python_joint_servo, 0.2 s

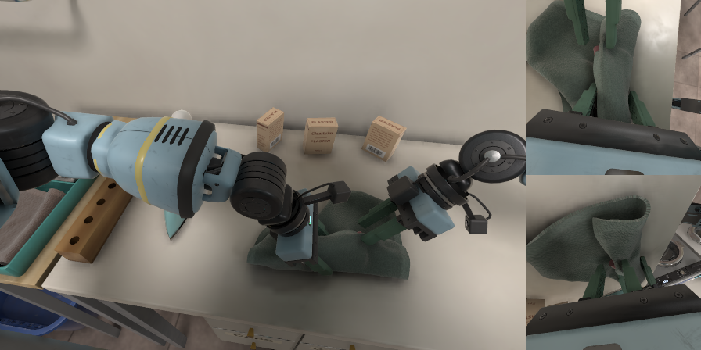R joints 126 50 -112 107 -56 53 -46, 457 -142 871, -16 57 -81, -98 0 20, 30. L joints 114 22 -102 111 80 -45 1, 415 -68 842, 1 -56 -83, -100 0 0, 54. Torso joints 383. Base. Head 9 49. Camera 200 12 1283, 65 10 -75, 15 -99 0
right.servo_j([2.198, 0.866, -1.963, 1.868, -0.977, 0.917, -0.811])
right.gripper.move(0.030)
left.servo_j([1.983, 0.384, -1.779, 1.935, 1.393, -0.781, 0.012])
left.gripper.move(0.054)
torso.move(0.383)
base.move(0.000, 0.000, 0.000)
head.move(0.152, 0.849)

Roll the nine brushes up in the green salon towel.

right.servo_j([2.200, 0.868, -1.962, 1.866, -0.987, 0.913, -0.815])
right.gripper.move(0.034)
left.servo_j([1.982, 0.383, -1.779, 1.932, 1.397, -0.782, 0.009])
head.move(0.154, 0.849)
